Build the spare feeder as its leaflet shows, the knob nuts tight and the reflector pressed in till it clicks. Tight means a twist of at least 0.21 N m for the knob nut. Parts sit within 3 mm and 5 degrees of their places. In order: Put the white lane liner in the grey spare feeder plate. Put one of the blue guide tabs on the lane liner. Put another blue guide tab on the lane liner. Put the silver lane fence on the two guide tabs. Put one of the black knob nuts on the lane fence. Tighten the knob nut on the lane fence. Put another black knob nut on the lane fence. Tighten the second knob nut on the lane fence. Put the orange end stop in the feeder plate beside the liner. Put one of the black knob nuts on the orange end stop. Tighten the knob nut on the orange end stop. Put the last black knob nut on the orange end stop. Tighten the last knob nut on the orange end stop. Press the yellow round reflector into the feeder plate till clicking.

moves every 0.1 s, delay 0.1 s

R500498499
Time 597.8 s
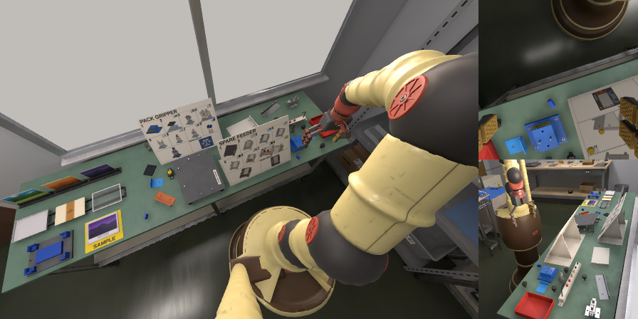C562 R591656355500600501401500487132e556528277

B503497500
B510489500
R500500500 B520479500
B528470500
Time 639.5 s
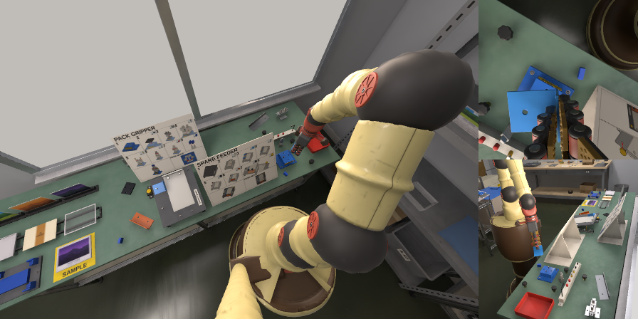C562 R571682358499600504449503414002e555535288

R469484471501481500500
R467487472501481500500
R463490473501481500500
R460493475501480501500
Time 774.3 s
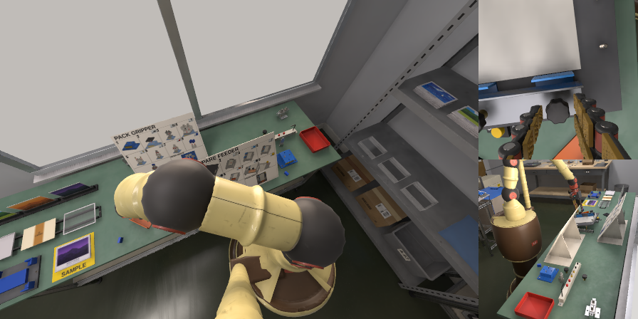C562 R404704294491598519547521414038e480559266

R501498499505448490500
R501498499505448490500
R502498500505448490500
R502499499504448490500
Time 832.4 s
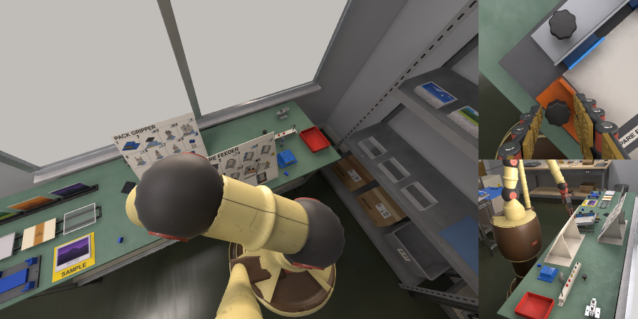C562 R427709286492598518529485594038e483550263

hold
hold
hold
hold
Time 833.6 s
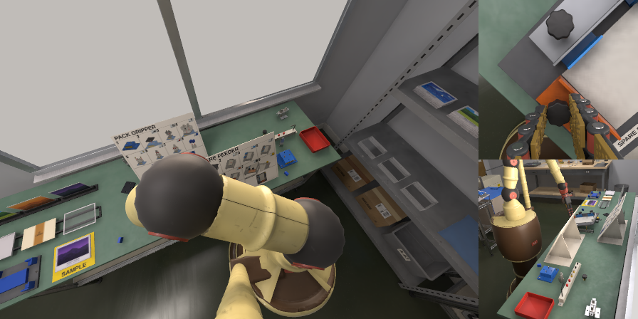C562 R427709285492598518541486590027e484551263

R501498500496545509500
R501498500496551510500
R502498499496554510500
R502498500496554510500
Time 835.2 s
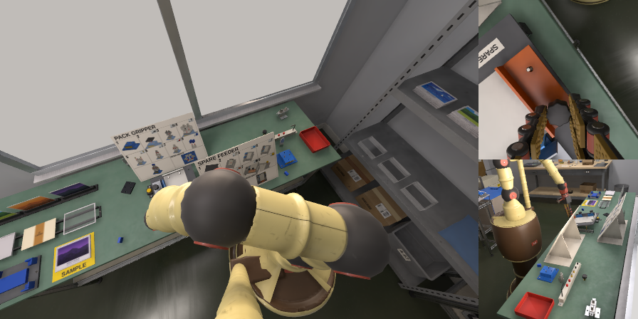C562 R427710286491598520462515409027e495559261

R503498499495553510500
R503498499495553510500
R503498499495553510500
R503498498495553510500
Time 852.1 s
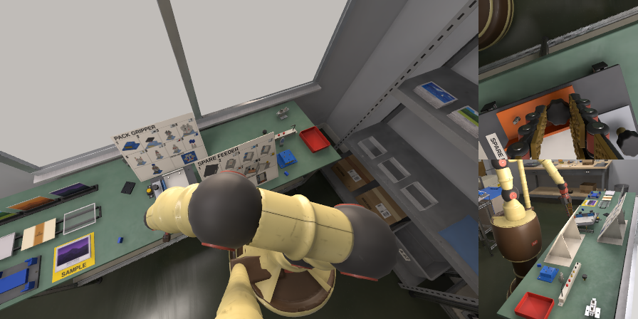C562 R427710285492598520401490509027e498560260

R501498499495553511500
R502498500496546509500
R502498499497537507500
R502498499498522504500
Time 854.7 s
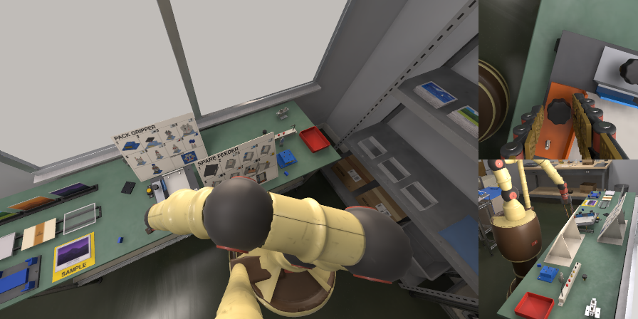C562 R427709285492598519434481573035e502563260

R502474494
R503467496
R500465509500496499500
R496470526500493499500
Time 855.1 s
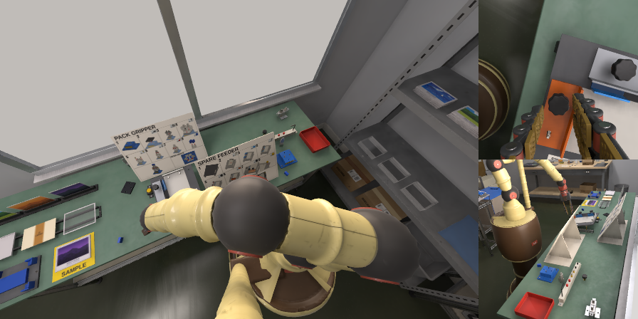C562 R428699284492598519434480573035e508557259

R493479542499490498500
R492486550499488498500
R492490551500487498500
R492489549501487498500
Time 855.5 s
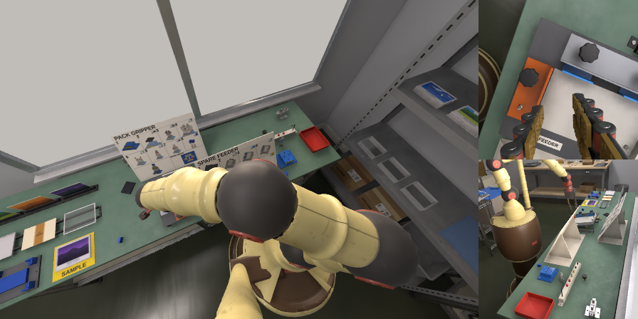C562 R424691302491598516423483562035e506555267

R493489548501486498500
R492490549500486499500
R492491550500487499500
R492490550501487499500
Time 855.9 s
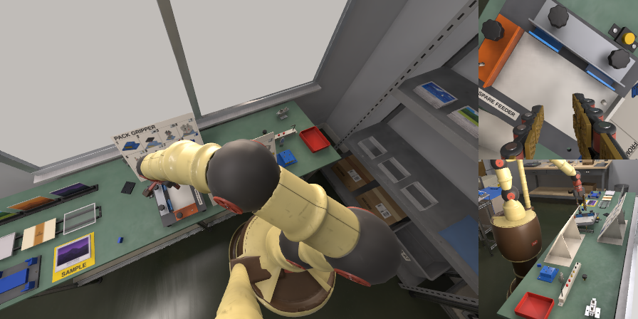C562 R421688323491599513412486545035e501557277

R495490550501487499500
R499490550501487499500
R506491550500487498500
R513493548500486498500
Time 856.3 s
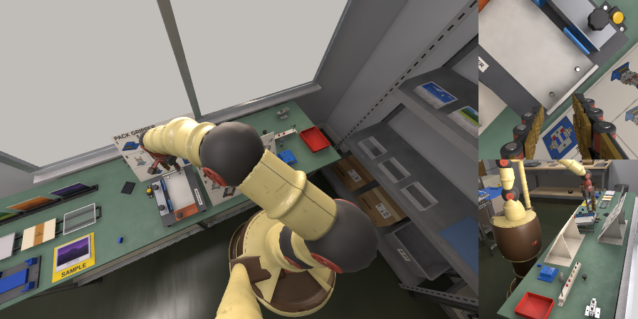C562 R420684347491599511404489525035e498559287

R523497542501486499500
R532500535501487499500
R541501529501487499500
R545501525500487498500
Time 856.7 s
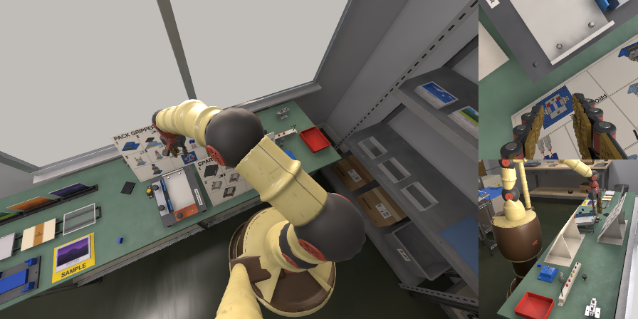C562 R430684361491599509401490508035e503560294

R546501523500487498500
R545499523500487498505
R545499524500487498500
R546500525500487497500
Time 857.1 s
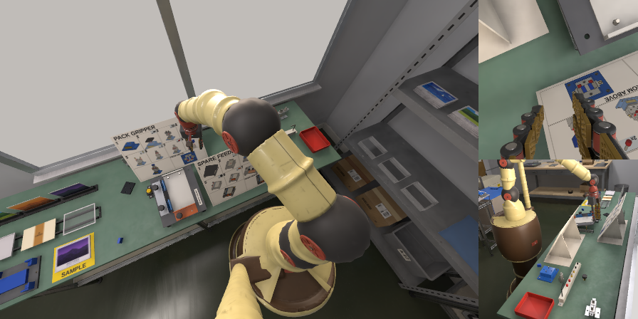C562 R448685372491599507401492488035e510559299

R546502523500487497500
R547503521500487498500
R547502521500487498500
R547500523500486498500
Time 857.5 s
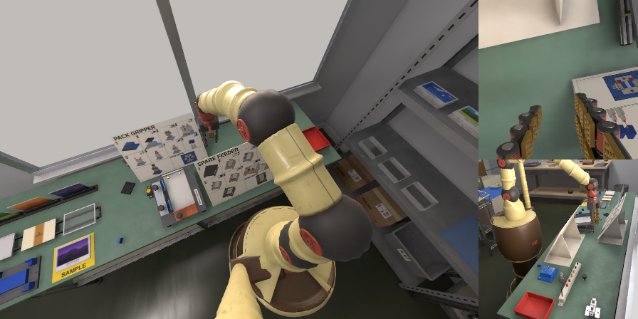C562 R468687381493600504405494470040e517559304

R546501524500486498500
R546503524500487497500
R546504523500487497500
R546504521500487498500
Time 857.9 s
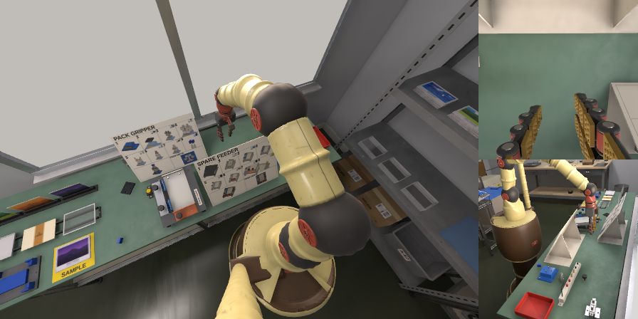C562 R486688392495600502413496451040e523561310

R546505522501487498500
R546505523501487498500
R546505524500487497500
R546506525500487497500
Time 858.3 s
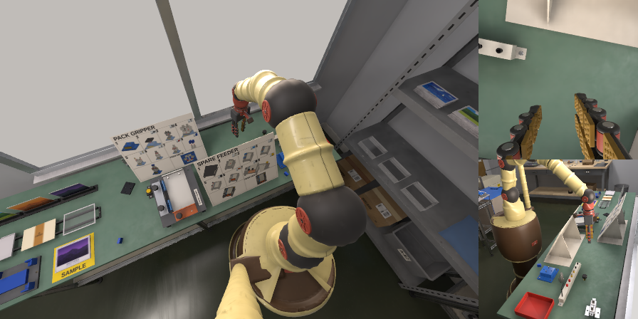C562 R505691402496600501424498435040e530564317

R545508525500487498500
R544509525500488498500
R543511524501492498500
R542512523501496499500
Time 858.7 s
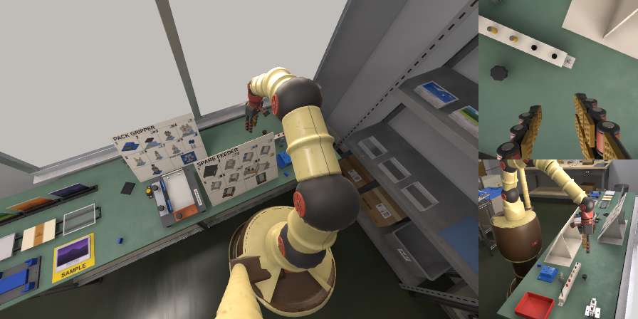C562 R524695412499600500437499422040e537570325

R539512521
R535513519
R528516515501500499500
R521520510
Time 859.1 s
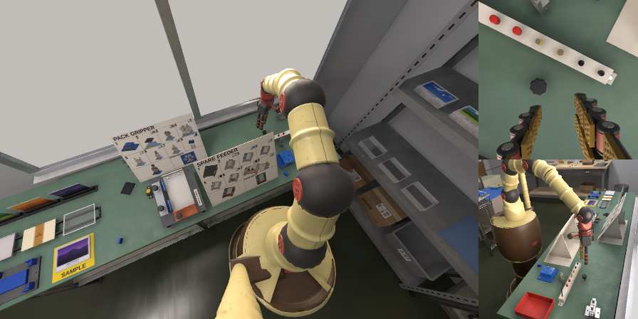C562 R539701421499600500439499421040e543577333

R511523506
R505523503
R501521501
R500517500
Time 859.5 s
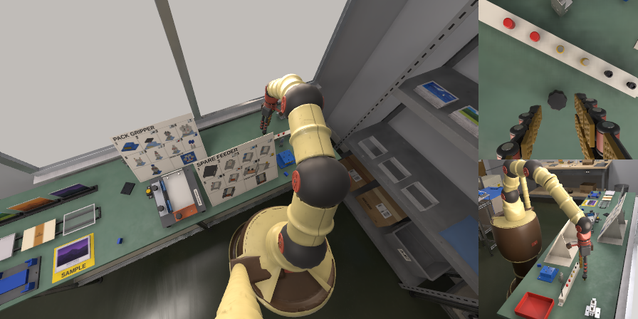C562 R544711424500600500439500421040e545584337

R500512499
R500509499
R500504499
hold
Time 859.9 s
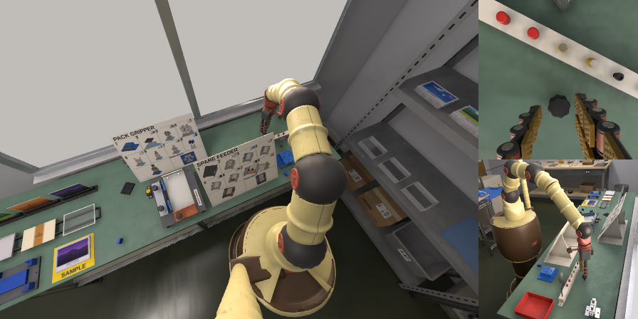C562 R544717424500600500439500421040e545587338

hold
hold
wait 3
R500499499
hold
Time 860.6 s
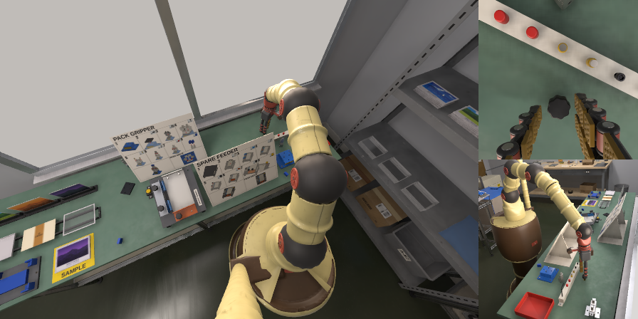C562 R544717424500600500439500421040e544587338

R500498499
hold
R500498499
R500500499
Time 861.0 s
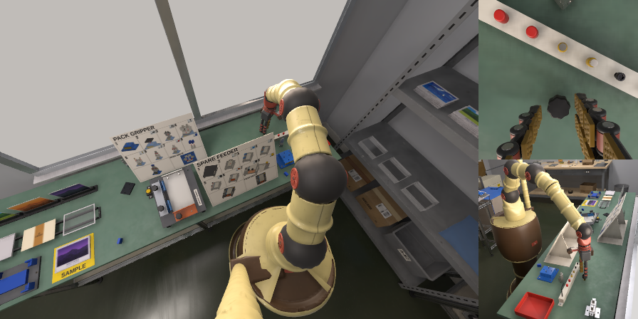C562 R544717424500600500439500421040e544587338

R500502499
R500505498
R500507498
R500507498
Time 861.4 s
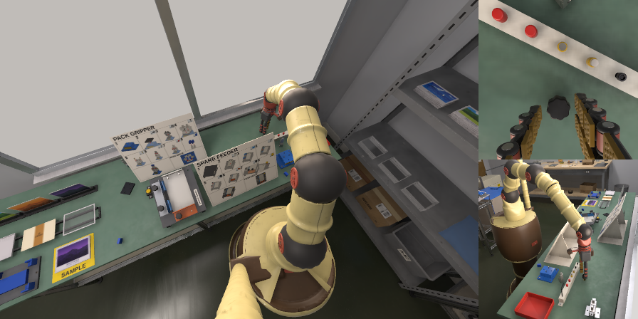C562 R543719424500600500439500421040e544588339

R501506499
R501503499
hold
R500498500
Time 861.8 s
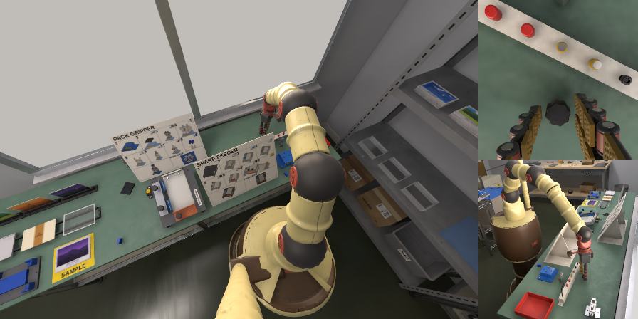C562 R544722424500600500439500421040e544590339

R500498499500500500477
hold
hold
hold
hold
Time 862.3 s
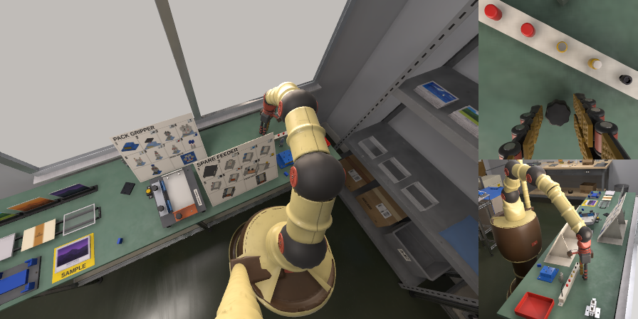C562 R543722424500600500439500421031e544590339

hold
hold
hold
hold
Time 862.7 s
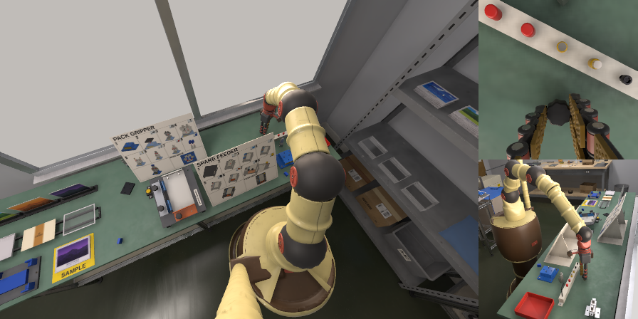C562 R543722424500600500439500421027e544590339

hold
R500491499
R499482499
R499471499
R498465498500499500500
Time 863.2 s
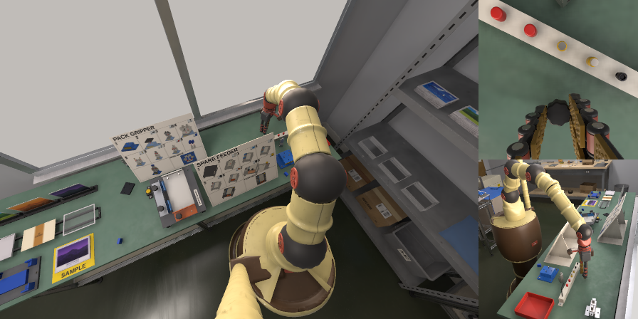C562 R543716423500600500439500421027e544586337

R494459496500495500500
R489457492500490500500
R480464485500485501500
R472473480501482501500
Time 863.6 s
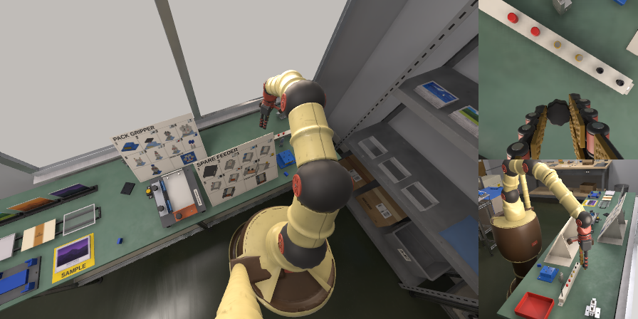C562 R538700421499600502450501413027e542574330

R467483477501481500500
R466486477501481500500
R466488478500480500500
R467487479500480501500
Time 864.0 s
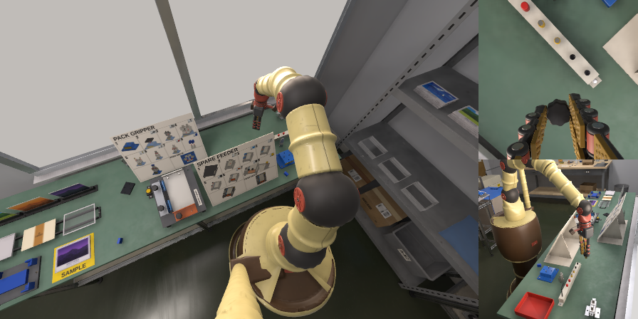C562 R524694412499600503476503403027e536566323

R466487477500481501500
R465486476501481501500
R465486474501481500500
R465488474501481500500
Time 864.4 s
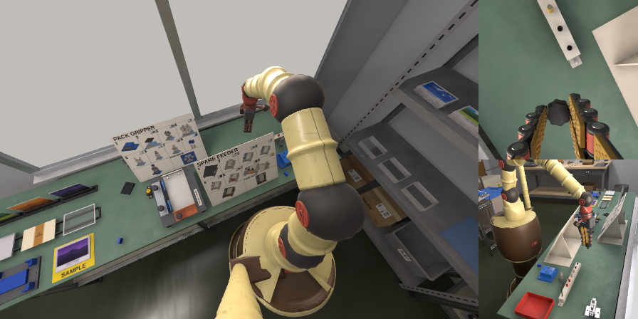C562 R509689402498600504504504400027e530560314

R464492475501481500500
R464494477501480500500
R464494479501480500500
R464494479501481500500
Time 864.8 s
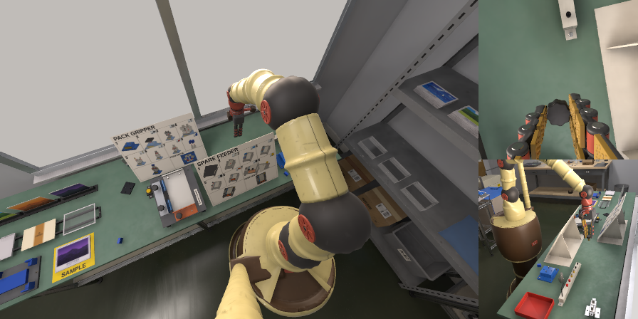C562 R494686393498600506533506406027e525557308

R462495479501481500500
R461495479501481500500
R461495479501481500500
R462495480502480500500
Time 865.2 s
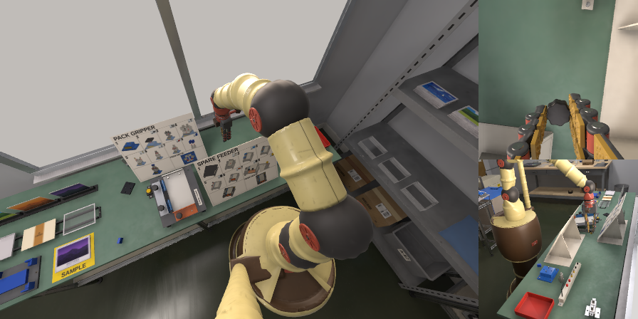C562 R477685385497600507558507419027e518555303

R463495481502480500500
R463495482501481500500
R463496481501481500500
R463496480502481500500
